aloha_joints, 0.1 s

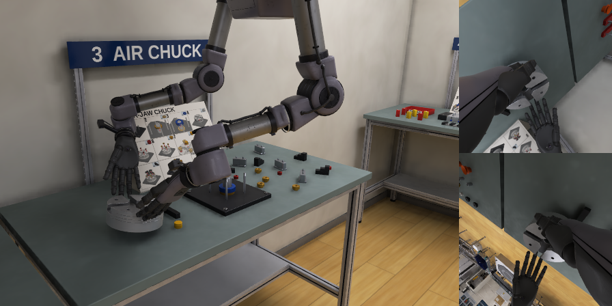R joints 9 -3 70 60 -83 65, 418 -21 1039, -14 98 13, 22 16 -96, 34, tips 55 104 74, 30 143 97, 5 163 88, -21 153 83, -44 122 86. L joints -21 2 98 67 -47 82, 370 107 1036, 52 -84 15, -28 0 96, 31, tips 55 -104 74, 30 -143 97, 5 -157 97, -21 -149 91, -44 -120 89. Torso joints 768. Base. Camera 442 1101 1410, -28 -91 -30, -96 29 1
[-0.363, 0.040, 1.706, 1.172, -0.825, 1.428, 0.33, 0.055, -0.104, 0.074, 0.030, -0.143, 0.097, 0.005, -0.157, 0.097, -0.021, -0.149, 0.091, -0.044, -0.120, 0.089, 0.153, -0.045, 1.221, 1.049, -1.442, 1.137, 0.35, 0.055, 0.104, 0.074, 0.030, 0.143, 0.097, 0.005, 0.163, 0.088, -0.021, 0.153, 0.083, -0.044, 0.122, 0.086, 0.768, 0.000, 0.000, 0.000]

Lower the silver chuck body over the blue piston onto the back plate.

[-0.406, 0.032, 1.794, 1.248, -0.812, 1.364, 0.17, 0.055, -0.104, 0.074, 0.031, -0.143, 0.097, 0.005, -0.141, 0.113, -0.019, -0.129, 0.111, -0.044, -0.122, 0.086, 0.105, -0.028, 1.317, 1.174, -1.476, 1.124, 0.19, 0.055, 0.104, 0.075, 0.031, 0.143, 0.097, 0.005, 0.144, 0.111, -0.019, 0.138, 0.102, -0.044, 0.122, 0.086, 0.769, 0.000, 0.000, 0.000]
